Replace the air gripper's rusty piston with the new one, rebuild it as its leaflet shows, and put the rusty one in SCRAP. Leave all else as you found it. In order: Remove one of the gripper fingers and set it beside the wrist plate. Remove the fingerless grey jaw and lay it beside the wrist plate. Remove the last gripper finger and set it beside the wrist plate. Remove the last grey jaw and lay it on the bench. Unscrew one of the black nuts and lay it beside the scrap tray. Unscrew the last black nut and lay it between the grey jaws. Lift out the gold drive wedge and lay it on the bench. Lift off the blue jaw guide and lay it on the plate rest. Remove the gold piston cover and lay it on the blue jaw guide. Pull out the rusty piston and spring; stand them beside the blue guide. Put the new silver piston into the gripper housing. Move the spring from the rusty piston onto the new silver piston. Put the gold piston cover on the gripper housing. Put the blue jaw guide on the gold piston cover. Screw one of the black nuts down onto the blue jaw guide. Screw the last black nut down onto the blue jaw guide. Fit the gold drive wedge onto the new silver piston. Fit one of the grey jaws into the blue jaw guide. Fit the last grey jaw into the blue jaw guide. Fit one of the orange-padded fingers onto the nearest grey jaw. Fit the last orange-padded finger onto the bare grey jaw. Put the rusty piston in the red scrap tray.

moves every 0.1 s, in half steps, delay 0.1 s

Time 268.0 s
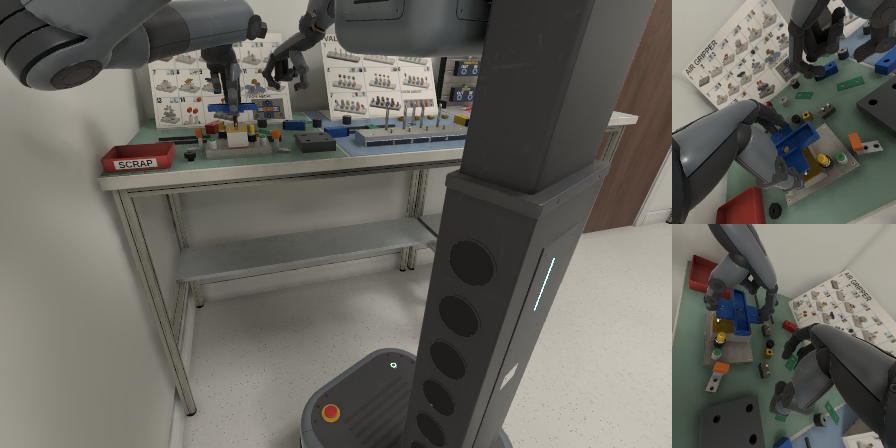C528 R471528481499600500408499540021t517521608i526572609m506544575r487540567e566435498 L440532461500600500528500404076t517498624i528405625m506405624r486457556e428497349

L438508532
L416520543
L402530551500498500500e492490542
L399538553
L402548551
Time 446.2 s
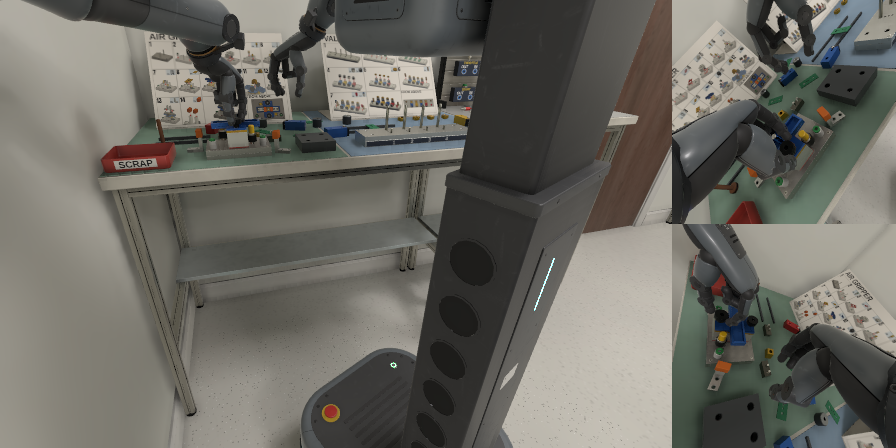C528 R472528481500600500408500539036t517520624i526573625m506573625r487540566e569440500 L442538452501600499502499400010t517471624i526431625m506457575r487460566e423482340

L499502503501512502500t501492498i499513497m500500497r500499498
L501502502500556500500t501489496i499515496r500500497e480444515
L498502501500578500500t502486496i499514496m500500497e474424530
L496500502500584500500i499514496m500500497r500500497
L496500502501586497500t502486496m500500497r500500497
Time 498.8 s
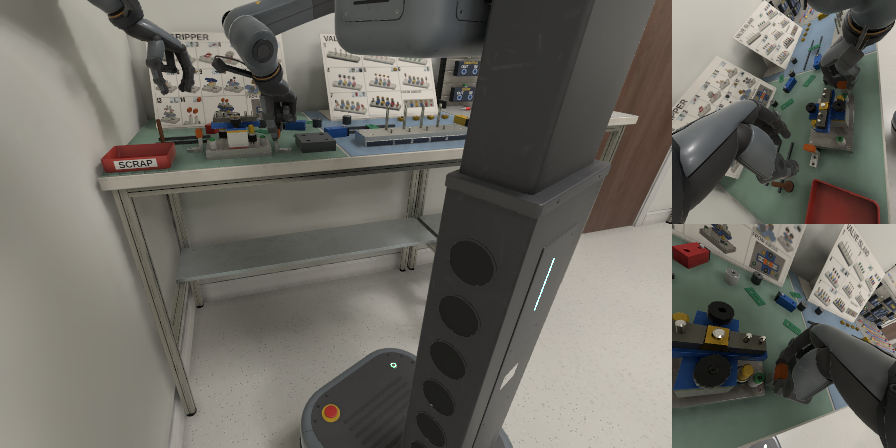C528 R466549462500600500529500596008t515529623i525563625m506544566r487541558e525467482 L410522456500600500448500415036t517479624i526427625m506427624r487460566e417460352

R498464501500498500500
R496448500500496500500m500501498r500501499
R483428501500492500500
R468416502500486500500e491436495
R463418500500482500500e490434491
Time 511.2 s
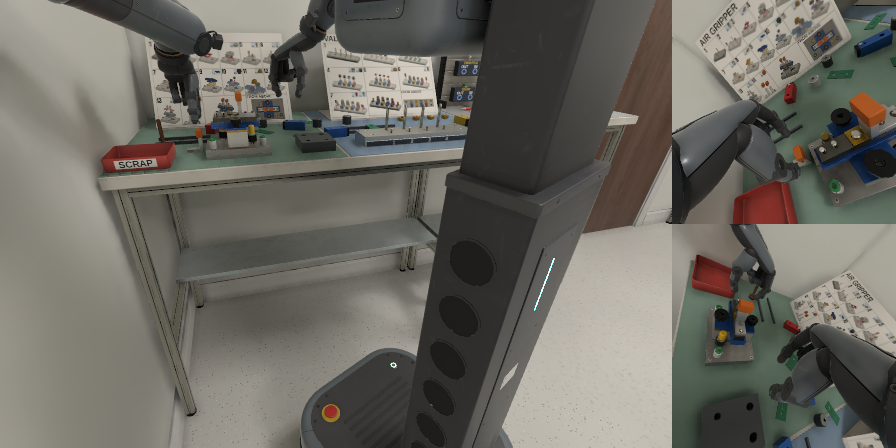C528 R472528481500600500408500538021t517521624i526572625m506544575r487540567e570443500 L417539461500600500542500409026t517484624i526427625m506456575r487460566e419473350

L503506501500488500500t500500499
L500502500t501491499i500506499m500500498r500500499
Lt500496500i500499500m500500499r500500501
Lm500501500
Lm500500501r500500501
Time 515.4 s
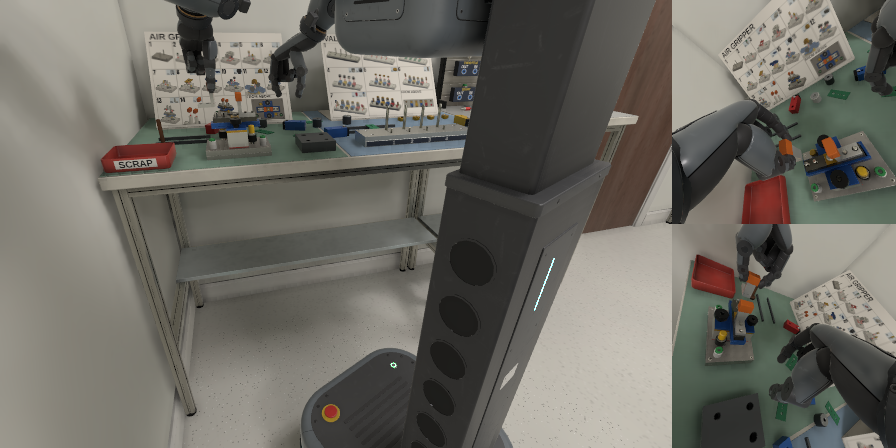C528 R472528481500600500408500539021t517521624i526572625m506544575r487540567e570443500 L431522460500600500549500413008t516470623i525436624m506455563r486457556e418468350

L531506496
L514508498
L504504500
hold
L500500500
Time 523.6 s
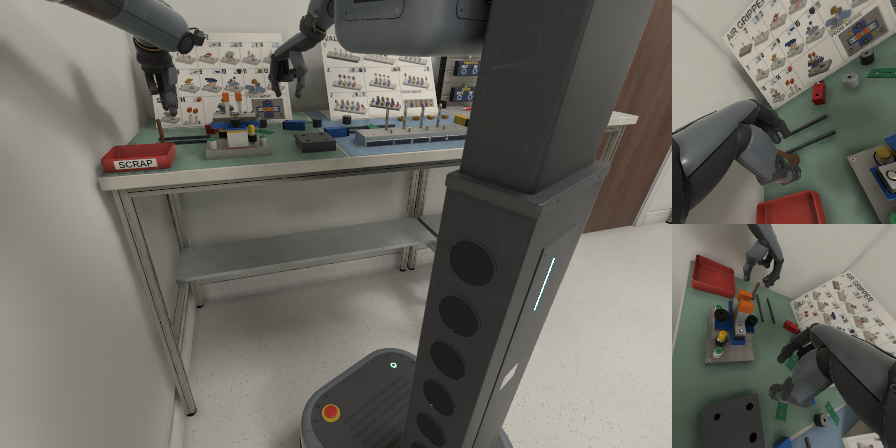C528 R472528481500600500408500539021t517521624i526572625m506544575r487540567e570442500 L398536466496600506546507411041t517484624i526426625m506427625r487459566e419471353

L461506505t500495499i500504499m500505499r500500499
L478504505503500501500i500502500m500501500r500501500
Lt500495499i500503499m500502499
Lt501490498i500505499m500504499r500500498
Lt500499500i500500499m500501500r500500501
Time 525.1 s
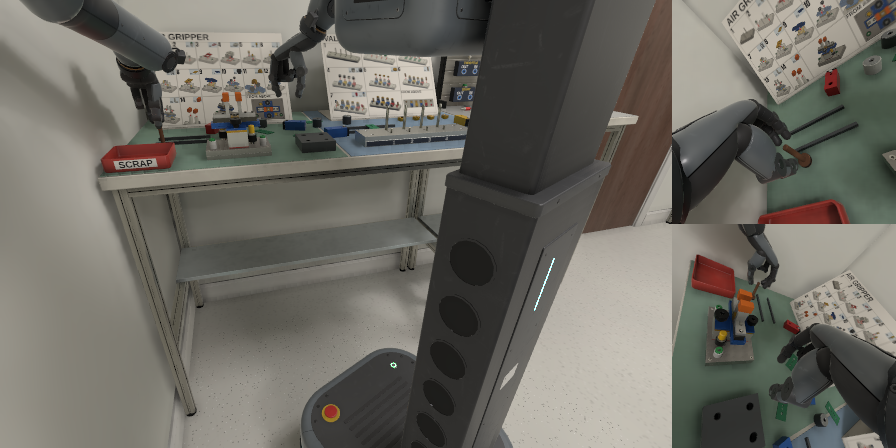C528 R472528481500600500408500538021t517521624i526572625m506544575r487540567e570442500 L390544467496600508545509411031t517477623i526429625m506429625r487460567e419476355

L502510499
hold
hold
Lt500498501i500504500m500503500
Lt500496501i499506500m500505500
Li499507500m500505500
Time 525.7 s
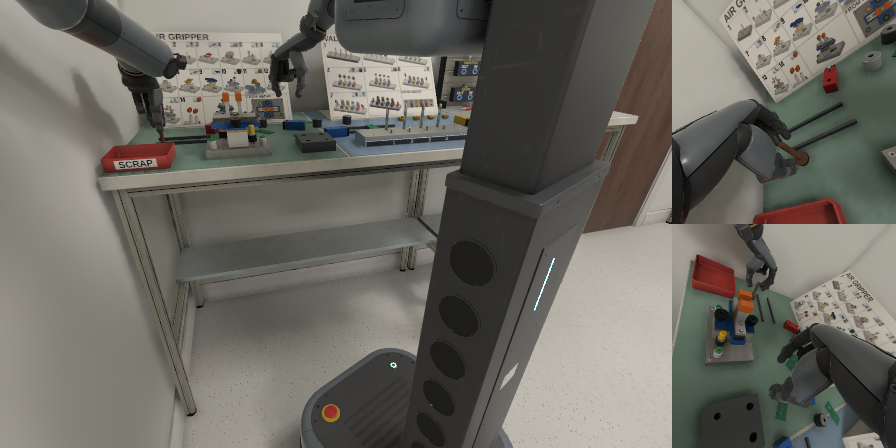C528 R472528481500600500408500538021t517521624i526572625m506544575r487540567e570442500 L391545467496600508545509411031t517477623i526430625m506429625r487460567e420477355

Lt500494500i499507500m500505500
Lt500494500i499507500m500505500
Lt500494500i499507500m500505500
Lt500494500i499507500m500505500
Lt500494500i499507500m500505500
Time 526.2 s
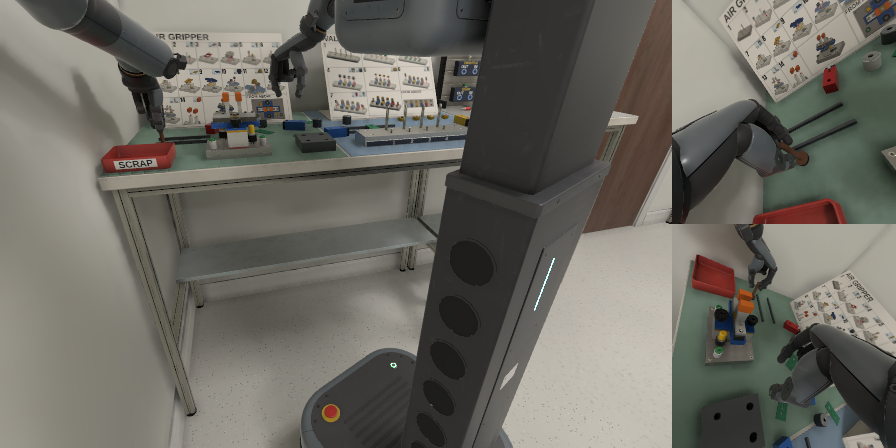C528 R472528481500600500408500538021t517521624i526572625m506544575r487540567e570442500 L391545467496600508545509411011t517468624i524442625m506438625r487460567e420477355

Lt500494500i499506499m500506500
Lt500494500m500506500
Lt500498499i500503499m500501499
Lt501491497i500505499m500503498r500500499
Lt501484494i499508498m500507496r500500497
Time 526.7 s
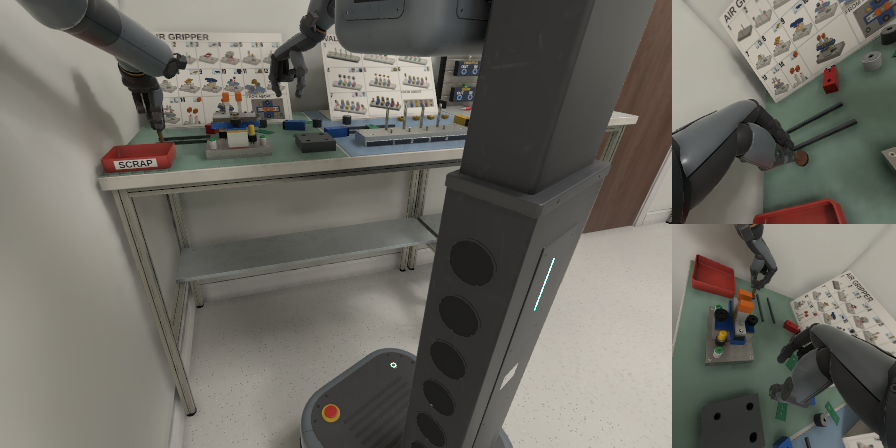C528 R472528481500600500408500538021t517521624i526572625m506544575r487540567e570442500 L391545467496600508545509411001t517463624i524448625m506443625r487460567e420477355

Lt502480492i499510496m500510495
Lr500500497
L500498500t502485494i500505498m500511495r500500497
L500488500t501488496i500503499m500510496r500500497
L501478497i500506498r500500497
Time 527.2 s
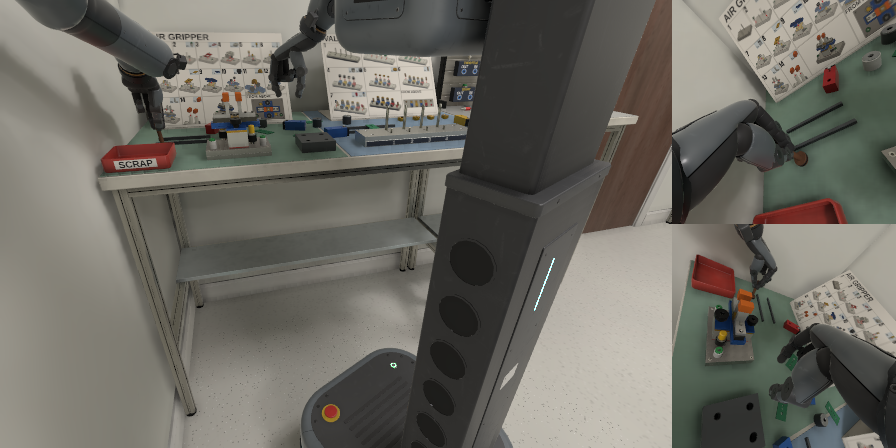C528 R472528481500600500408500538021t517521624i526572625m506544575r487540567e570442500 L391545467496600508545509411000t517460623i524452624m506442625r487460563e420477355

L504470488t501490497i500506498m500508496r500500497
L506468472t501488496m500509496
L513466447499502498500i500505498r500499498e498456449
L518468428499504498500m500509496r500499498
L520478418t502486495
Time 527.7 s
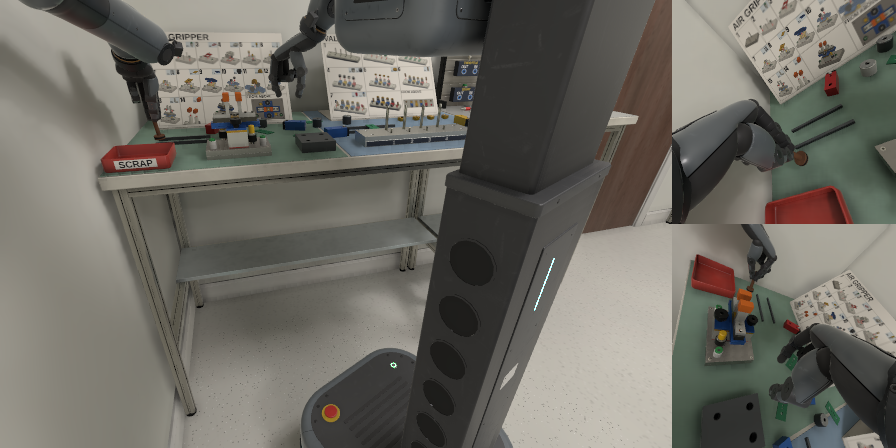C528 R472528481500600500408500539021t517521624i526572625m506544575r487540567e570443500 L392537459496600508544509411000t516461624i524452624m506443625r487459558e419468344

L520488418500502500500t502485494i499506497m500511495r500499499
L517496430500504500500t503483493i499507497m500512494
R500500500 L513498447t503482493r500498499
L509500464
L505500476t503485494i499507497m500510495
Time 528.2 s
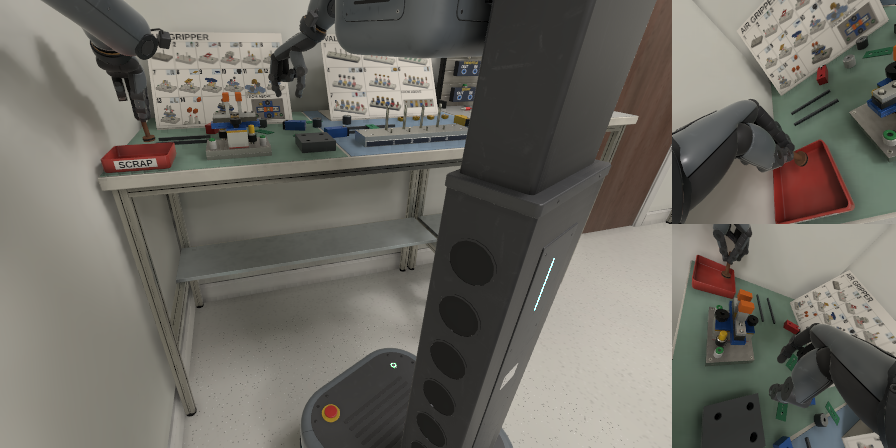C528 R472528481500600500408500538021t517521624i526572625m506544575r487540567e570443500 L396535441496600508542509410000t516461623i524452624m506443625r486457557e423459330

L504500490t503488496i500506498m500509496
hold
Lt503487496
L500500500
hold
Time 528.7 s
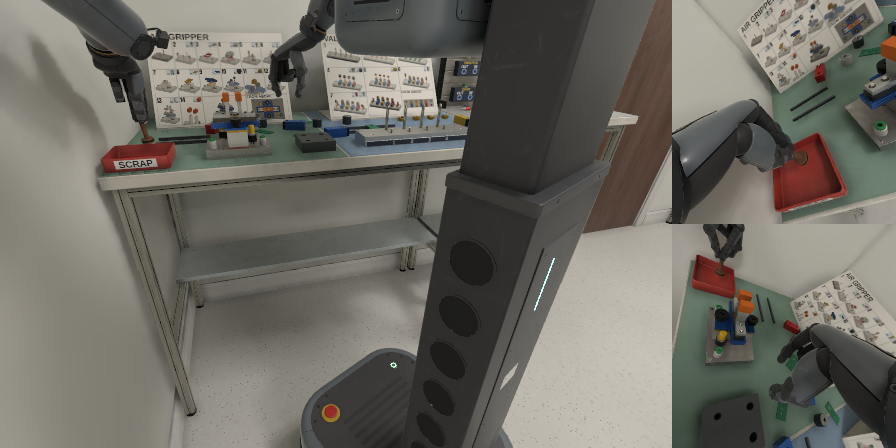C528 R472528481500600500408500539021t517521624i526572625m506544575r487540567e570443500 L397535439496600508542509410000t517461624i523453624m506443625r486457556e424458329

Lt502486495
hold
Lt501486495i500504498
hold
hold
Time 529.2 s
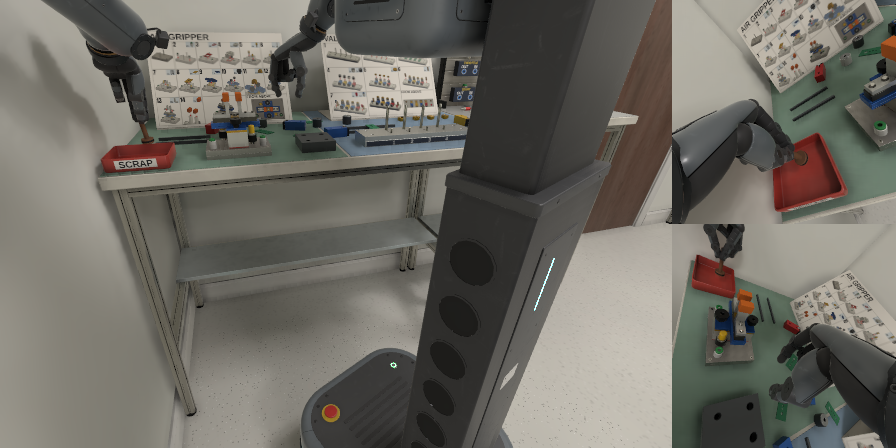C528 R472528481500600500408500539021t517521624i526572625m506544575r487540567e570443500 L397535439496600508542509410000t516461624i524452624m506443625r486457556e424458329

L498510501492500497500
L498522501487500495500
L501532502490500498500i500505498m500510495
L501538502496500500500t502487495m500509495
L502532499
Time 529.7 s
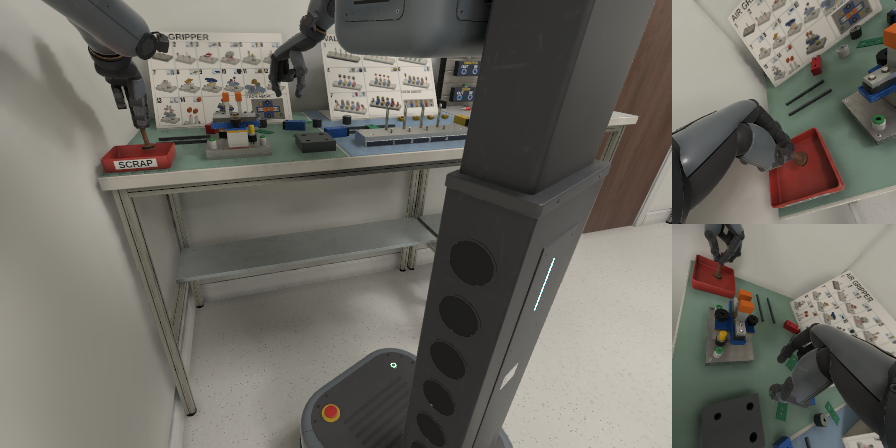C528 R472528481500600500408500539021t517521624i526572625m506544575r487540567e570443500 L397540439498600501542502409000t516461624i524452624m506443625r486457556e422462332

L501520497
L499510498
hold
hold
hold
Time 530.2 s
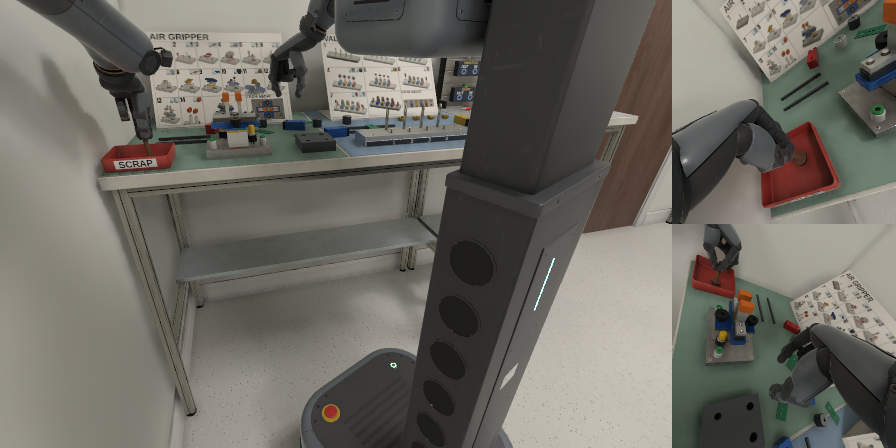C528 R472528481500600500408500538021t517521624i526572625m506544575r487540567e570443500 L397544439498600501542502409000t516461623i523453624m506443625r486457556e422464333

L502500499
L502502499
hold
hold
hold
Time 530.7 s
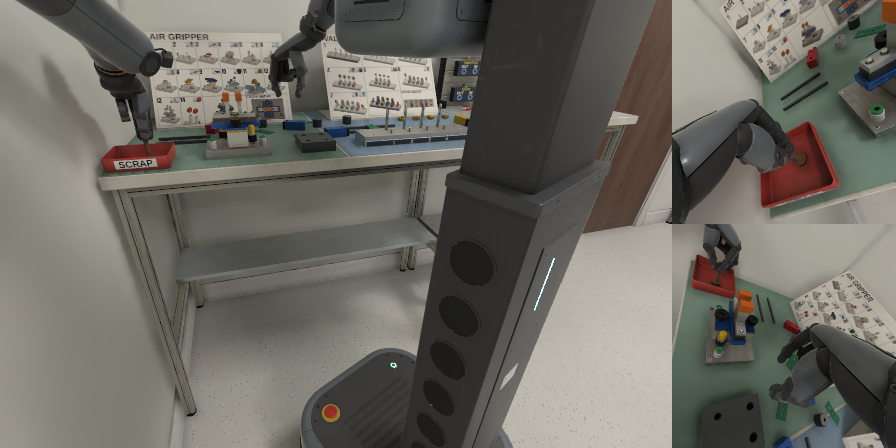C528 R472528481500600500408500539021t517521624i526572625m506544575r487540567e570443500 L397545439498600501542502409000t516461623i523453624m506443625r486457556e422464333

L500502500
hold
L500502500
Lm500508496
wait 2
Lt501493498i500503499m500504498
Lt500501500i500501500m500501500
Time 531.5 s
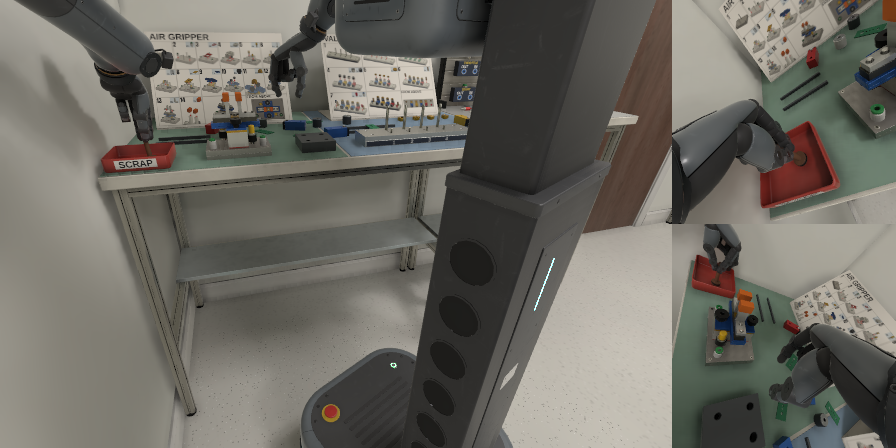C528 R472528481500600500408500538021t517521624i526572625m506544575r487540567e570443500 L397545439498600501542502409000t516461623i523453624m506443625r486457556e422464333

Li500498500m500499500
Lt500502500i500497500m500498500
Lt500502500i500496501m500498500
Lt500502500i501494500m500497500
Lt500507500i501485502m500492500r500502504
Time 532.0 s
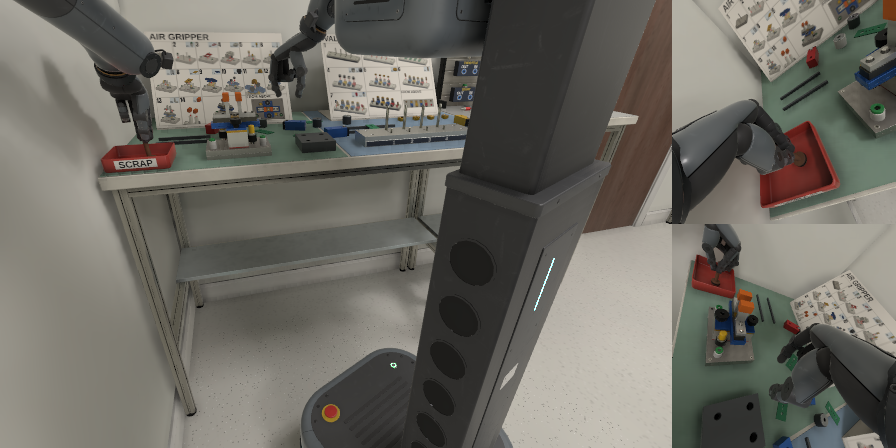C528 R472528481500600500408500538021t517521624i526572625m506544575r487540567e570443500 L397545439498600501542502409002t516465624i524452624m506440625r486457556e422464333

Lt501512500i502481501m500487500r500503506
Lt501511500i502483501r500503507
Li501488500m500495500r500501506
Lr500500504
hold
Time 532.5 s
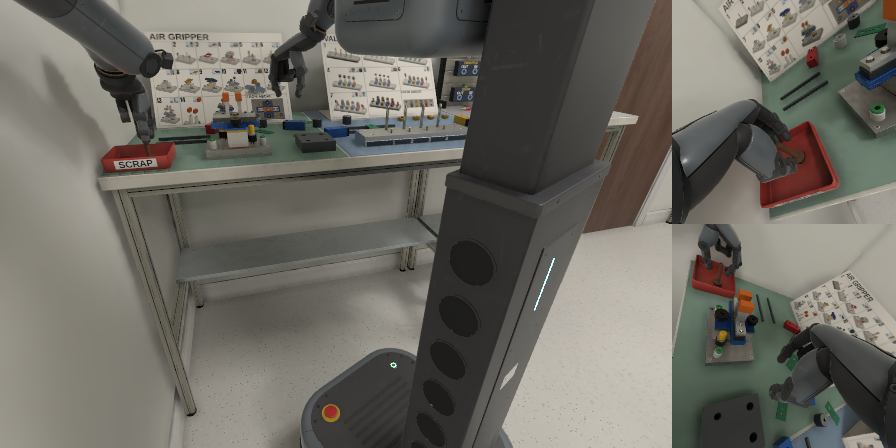C528 R472528481500600500408500539021t517521624i526572625m506544575r487540567e570443500 L397545439498600501542502409031t517477624i526430625m506428625r487460565e422464333

Lr500500501
Lr500500501
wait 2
R507492497500506500500t500498500i500502500 L500488500
R519480494500512500500 L500472500t500502500i500498500m500498500
R533464491500518500500 L500454500500502500500t500504500i500496500m500497500
R542454487500524500500 L503444501500504500500
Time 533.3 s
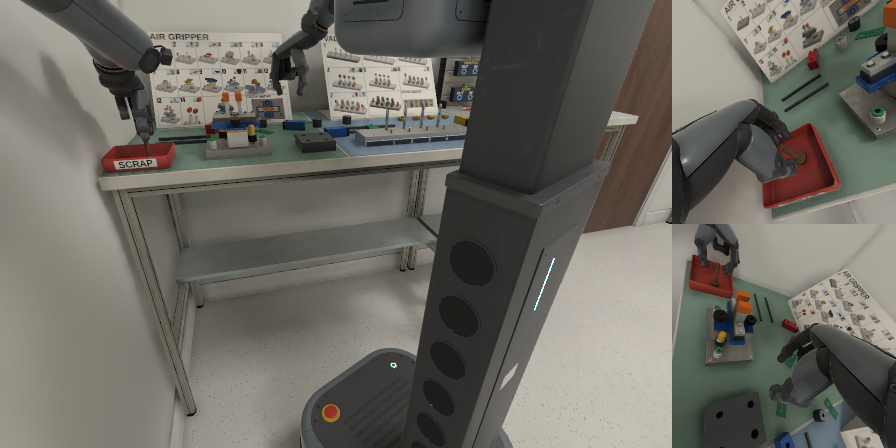C528 R474525480500600500410500544023t517519624i526574625m506544575r487540567e573440500 L397541439498600501542502409034t517478624i526428625m506427625r487460567e422461332

R544452486500526500500 L514438507500514500500
R538458488499524498500 L521434513497528499500
R529470492499516498500 L525426520497538499500
R518482497501510497500 L531422522499544498500
R508492499 L527430519499540498500
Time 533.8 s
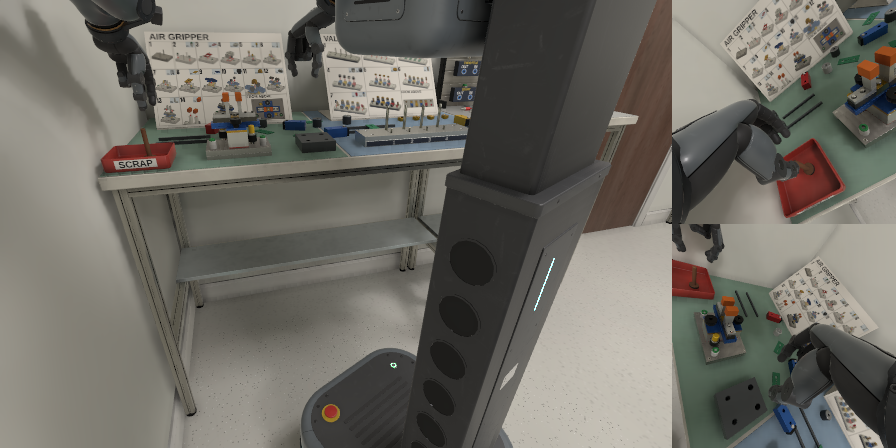C528 R484515477500600500420500560023t517519624i526574625m506544575r487540567e579435498 L402523442499600501521501402039t517481624i526425625m506425625r487460567e423452332

R502496499500502500500 L524442516498532496500
L515460511498522496500e498486510
L509474507499514498500e499488507
L505488502
L503496501500502500500
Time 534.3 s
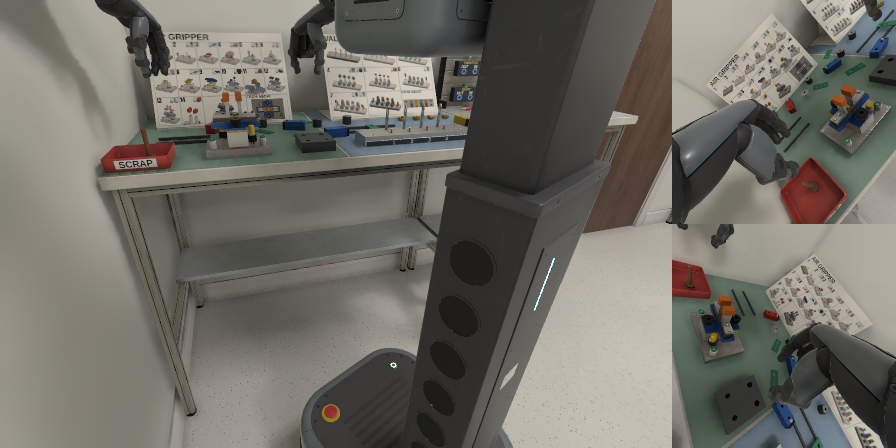C528 R484514477500600500421500562023t517519624i526574625m506544575r487540567e580435498 L406512445500600500499500400039t517481624i526425625m506425625r487460567e422448334

hold
L500500500
hold
hold
hold
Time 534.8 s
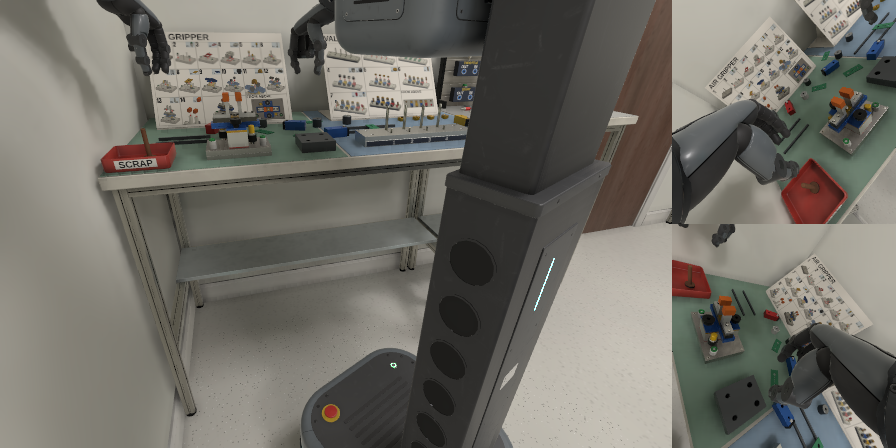C528 R484514477500600500421500562023t517519624i526574625m506544575r487540567e580435498 L407512445500600500498500400039t517481624i526425625m506425625r487460567e422448334

hold
hold
hold
hold
hold
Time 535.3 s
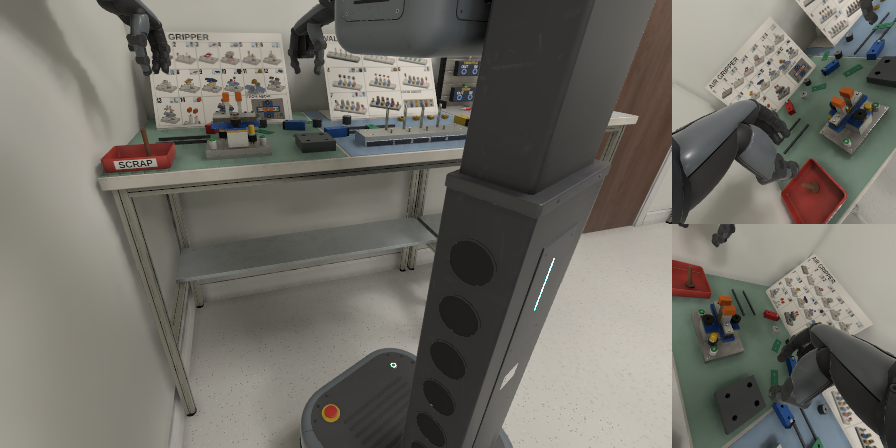C528 R484514477500600500421500562023t517519624i526574625m506544575r487540567e580435498 L407512445500600500498500400039t517481624i526425625m506425625r487460567e422448334

done
